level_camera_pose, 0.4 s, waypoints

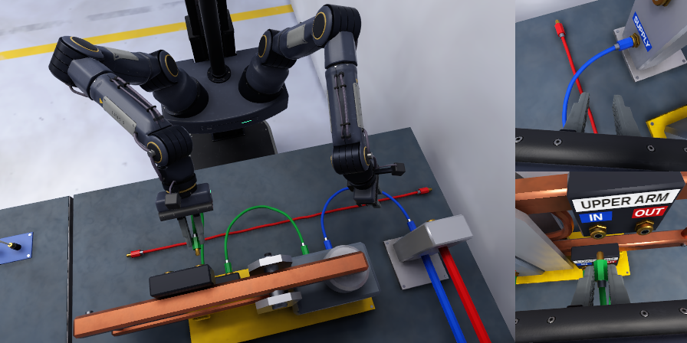R -146 747 182, 14 74 -65, -98 0 -21, 16. L 319 875 325, 51 85 -11, -21 0 -98, 30. Base. Camera 1005, -1 91 42, 100 1 0
R464687295514574435402500479016 L580719331551585489479500402030 B500500500

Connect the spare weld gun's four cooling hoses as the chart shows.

R464687294515574435402500479000 L607722341550586503504501400030
